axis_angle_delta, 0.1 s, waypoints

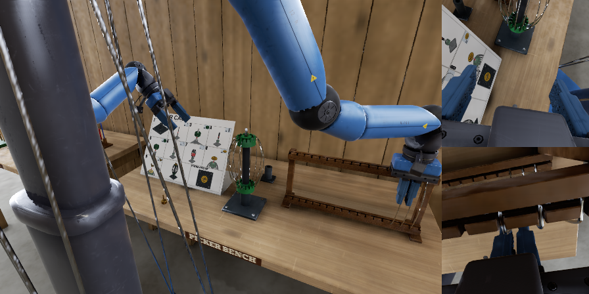R 370 -609 903, 0 0 -100, -6 -100 0, 9. L 353 83 1057, 6 -67 -74, -100 -9 0, 94. Base. Camera -331 -381 1309, 84 38 -40, 40 -92 -3

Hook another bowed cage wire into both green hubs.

right position: 1.2 -0.1 -0.4; rotation: -0.55 -0.64 0.53 0.2; gripper: 1.0
left position: 0.0 -0.1 0.0; rotation: 0.19 0.16 0.97 0.3
base: 0.0 0.0 0.0
